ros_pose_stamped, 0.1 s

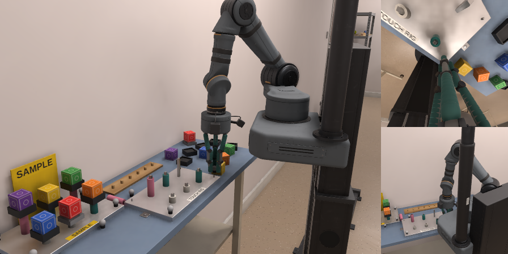R 286 24 50, 0 0 -100, 94 -33 0, 16. Base. Camera 46 1133 543, 27 -92 -29, -96 -28 0
pose: {position: {x: 0.2856, y: 0.0243, z: 0.0505}, orientation: {x: -0.817, y: -0.577, z: -0.002, w: 0.000}}
gripper: {position: 0.0156}
base: {forward: 0.0000, left: 0.0000, turn_left: 0.000}

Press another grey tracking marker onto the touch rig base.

pose: {position: {x: 0.2858, y: 0.0244, z: 0.0507}, orientation: {x: -0.817, y: -0.576, z: -0.002, w: 0.001}}
gripper: {position: 0.0000}
base: {forward: 0.0000, left: 0.0001, turn_left: 0.000}
